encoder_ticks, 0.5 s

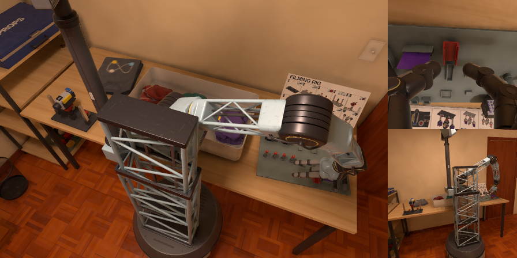R joints 104 56 32 96 -18 37 -167, 235 -677 91, 26 7 -96, -14 99 4, 32, tips 0 -29 176, 30 124 158, 0 26 178, -30 122 159. Torso joints 580. Base. Camera -507 -310 1181, 57 22 -79, 36 -93 0
3233,2690,2413,3136,1845,2467,145,32,0,-29,176,30,124,158,0,26,178,-30,122,159,580,0,0,2048

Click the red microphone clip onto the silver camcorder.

3228,2700,2407,3135,1838,2455,145,32,0,-29,176,30,125,157,0,27,178,-30,125,157,580,0,0,2048
